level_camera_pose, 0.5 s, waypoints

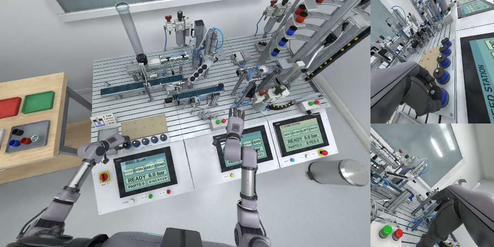R 255 675 281, 27 80 53, 11 -57 81, 96, tips 15 -12 123, 26 105 124, 5 106 125, -16 106 122, -40 102 103. L -391 838 177, 2 100 2, -67 3 -74, 33, tips 15 -22 124, 23 -70 126, 5 -69 125, -12 -43 56, -28 -40 51. Base. Camera 886, 0 93 36, 100 0 0
R564669320527580553511443581096t500500500i500500500m500500500r500500500l500500500 L402710294502600502433503426033t500500500i500500500m500500500r500500500l500500500 B500500500

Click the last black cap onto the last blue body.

L402710294502600502433503426047t500506500i501493500m500491500r500501505l500501504
